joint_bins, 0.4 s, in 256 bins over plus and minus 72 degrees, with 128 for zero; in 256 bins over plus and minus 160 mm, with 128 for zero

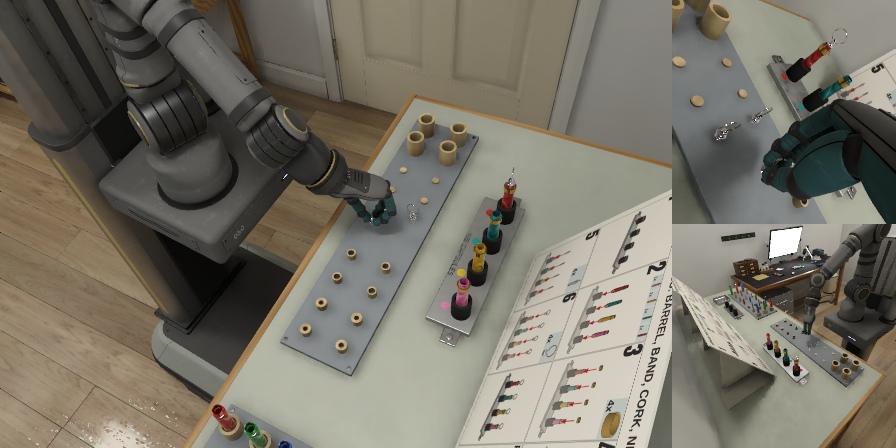R joints 22 -7 14 135 49 30 -74, 415 26 906, 0 0 -100, 89 46 0, 0, tips 13 33 104, 20 44 105, 6 47 105. Torso joints 471. Base. Camera 731 -416 1636, -39 45 -80, 84 53 -12

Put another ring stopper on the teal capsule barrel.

129 142 146 98 69 125 213 1 127 128 128 128 128 128 128 128 128 128 128 128 128
